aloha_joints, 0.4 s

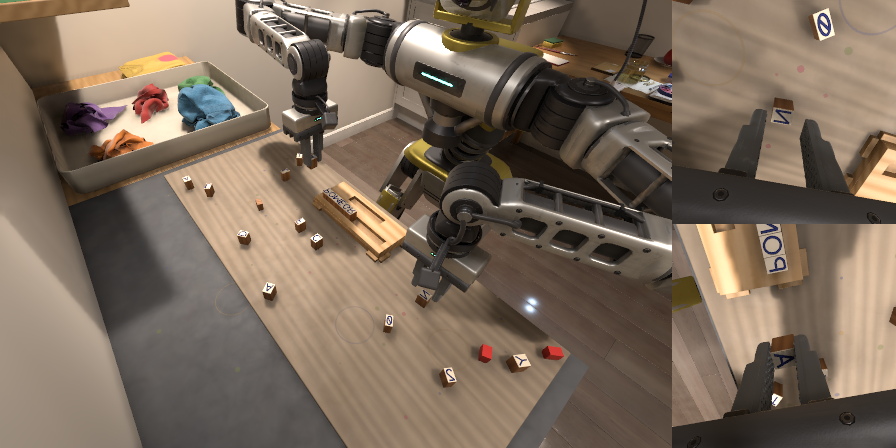R joints 101 47 -95 132 -82 88 -9, 311 -143 105, 0 -1 -100, 100 5 0, 19. L joints 84 65 -84 128 88 -91 -111, 340 234 66, 0 -1 -100, 10 -99 0, 31. Torso joints 327. Base. Camera 640 348 513, -43 -53 -73, -78 62 2
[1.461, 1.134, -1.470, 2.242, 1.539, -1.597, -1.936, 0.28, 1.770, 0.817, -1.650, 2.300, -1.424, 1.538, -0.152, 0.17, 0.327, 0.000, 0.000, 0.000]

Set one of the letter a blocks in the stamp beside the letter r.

[1.462, 1.135, -1.469, 2.242, 1.541, -1.596, -1.937, 0.28, 1.767, 0.460, -1.632, 2.139, -1.413, 1.496, 0.065, 0.00, 0.327, 0.000, 0.000, 0.000]
